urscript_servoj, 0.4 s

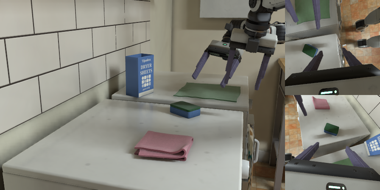R joints 79 37 -76 96 -98 56 -9, 574 -25 98, 36 57 -74, 90 -43 10, 116. L joints 124 45 -116 111 -68 65 -30, 453 138 131, 15 -24 -96, -99 -2 -15, 85. Torso joints 319. Camera 458 1162 358, 30 -92 -27, -95 -31 0
servoj([1.3791, 0.6427, -1.3225, 1.6747, -1.7050, 0.9832, -0.1637]) # right
rq_move(24) # right
servoj([2.1697, 0.7789, -2.0247, 1.9442, -1.1934, 1.1331, -0.5303]) # left
rq_move(86) # left
set_torso([0.319])

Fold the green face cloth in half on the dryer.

servoj([1.4361, 0.8260, -1.3272, 1.7500, -1.5762, 1.2010, -0.4193]) # right
servoj([2.0981, 0.4819, -2.0013, 1.8274, -1.2090, 1.0314, -0.3607]) # left
set_torso([0.320])
